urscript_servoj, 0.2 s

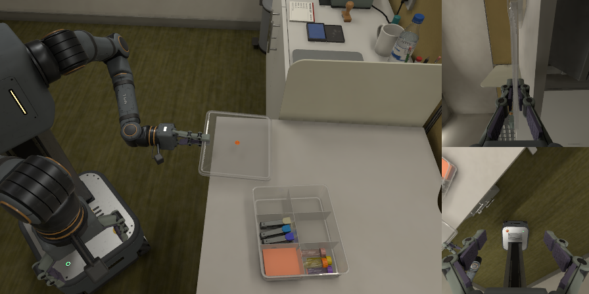R joints 109 -21 4 7 -112 23, 610 12 308, 0 0 -100, 0 -100 0, 106. L joints -50 39 131 -70 -70 15, 359 447 42, 71 70 -1, -1 0 -100, 7. Torso joints 552. Camera 919 41 900, -47 39 -79, 65 76 0
servoj([1.9070, -0.3745, 0.0753, 0.1302, -1.9578, 0.4038]) # right
rq_move(0) # right
servoj([-0.8692, 0.6822, 2.2813, -1.2245, -1.2256, 0.2661]) # left
rq_move(238) # left
set_torso([0.552])

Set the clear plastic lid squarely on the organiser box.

servoj([1.9079, -0.3742, 0.0737, 0.1303, -1.9574, 0.4035]) # right
servoj([-0.8755, 0.8376, 2.3402, -1.1153, -1.3565, 0.2586]) # left
rq_move(255) # left
